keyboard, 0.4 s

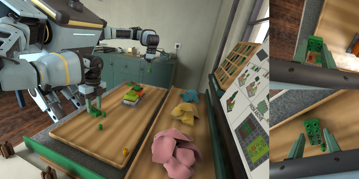R -166 334 539, 0 100 0, 59 0 80, 44. L 124 242 948, 0 100 0, -34 0 -94, 31. Base. Camera 373, 3 39 92, 100 -7 0

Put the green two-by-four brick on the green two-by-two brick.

R> f9 L> x30
